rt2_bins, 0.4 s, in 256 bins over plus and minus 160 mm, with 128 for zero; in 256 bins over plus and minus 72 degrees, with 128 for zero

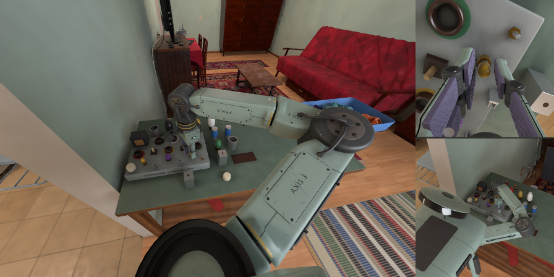R 607 -12 79, 0 0 -100, -92 -38 0, 22. Base. Camera 236 -15 530, 69 -13 -71, -18 -98 0

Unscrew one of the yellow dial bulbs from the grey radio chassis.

0 128 128 128 128 129 44 209 128 128 128
